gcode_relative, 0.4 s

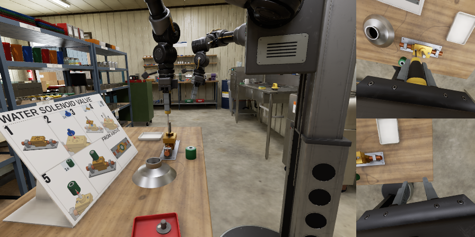R 403 -296 203, 23 9 -97, 37 -93 0, 38. L 427 40 202, -1 0 -100, 22 -97 0, 29. Camera 138 759 336, 31 -92 -23, -95 -32 -3

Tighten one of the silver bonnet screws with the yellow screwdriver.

T2 G91 G1 X-0.7 Y-0.8 Z10.9 A0.0 B0.1 C0.7 S0.2
